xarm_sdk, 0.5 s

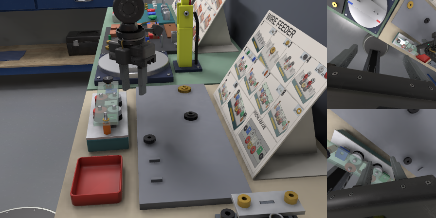R 440 -297 119, 0 0 -100, 56 -83 0, 42. L 458 -10 446, 0 0 -100, 0 -100 0, 110. Camera 196 -1110 504, 33 82 -47, 93 -38 -2
right.set_servo_cartesian([440.4, -296.6, 119.4, 179.9, 0.1, 34.2])
right.set_gripper_position(326)
left.set_servo_cartesian([457.6, -9.9, 446.5, -180.0, 0.1, 0.0])
left.set_gripper_position(850)

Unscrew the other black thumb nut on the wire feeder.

right.set_servo_cartesian([433.1, -243.4, 131.2, 179.8, 0.0, 14.6])
left.set_servo_cartesian([457.1, -10.1, 447.1, -180.0, 0.0, 0.0])
